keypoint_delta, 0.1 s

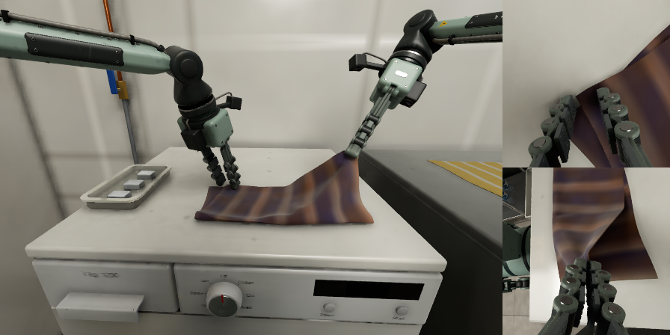R 195 116 408, -51 82 -27, 28 45 85, 2. L -55 198 456, 20 91 35, 86 0 -51, 27. Camera 223, 0 35 94, 100 0 0

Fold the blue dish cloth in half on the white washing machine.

R500500500501502504499498496 L502497500499497509497498504
